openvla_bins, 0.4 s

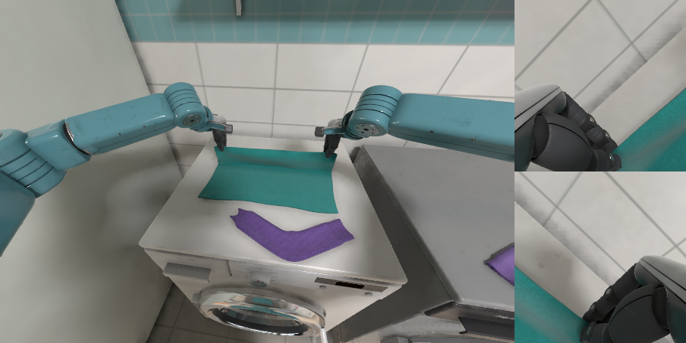R 219 -63 527, 3 64 77, 16 -76 63, 1, tips 15 34 125, 22 49 125, 5 52 126. L -117 -89 569, 2 64 77, -12 76 -63, 0, tips 16 -36 126, 21 -50 126, 8 -52 126. Base. Head 9 40. Camera 393, 0 -76 -65

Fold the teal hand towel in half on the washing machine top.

123 145 109 142 129 127 0 128 128 128 128 128 128 128 128 128 124 143 111 142 129 126 0 128 128 128 128 128 128 128 128 128 128 128 128 128 128
